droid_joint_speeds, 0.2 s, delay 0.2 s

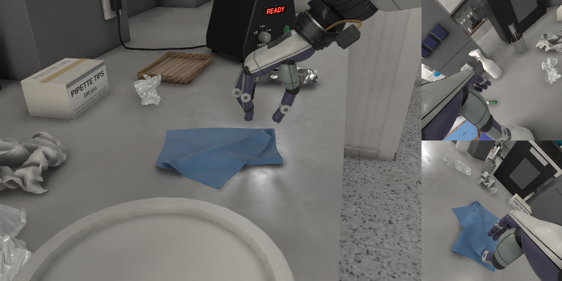R joints 44 97 -57 73 129 -46 -48, 421 -657 64, 4 1 -100, 99 17 4, 30, tips 15 25 122, 21 70 123, 4 70 123, -13 71 120, -28 72 108. L joints 96 8 -74 88 56 -98 73, 565 -95 226, 0 0 -100, -100 0 0, 93, tips 15 10 122, 21 -103 119, 4 -105 123, -13 -106 119, -28 -102 98. Torso joints 404. Camera 320 -94 326, 28 -83 -48, -95 -31 -2

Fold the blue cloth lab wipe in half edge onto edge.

[-0.44, 0.23, 0.32, 0.57, -1.01, 0.42, 1.74, 0.67, 0.000, 0.000, 0.000, 0.000, 0.000, 0.000, 0.000, 0.000, 0.000, 0.000, 0.000, 0.000, 0.000, 0.000, 0.000, 0.00, 0.00, 0.00, 0.00, 0.00, 0.00, 0.00, 0.00, 0.000, 0.000, 0.000, 0.000, 0.000, 0.000, 0.000, 0.000, 0.000, 0.000, 0.000, 0.000, 0.000, 0.000, 0.000, 0.000]
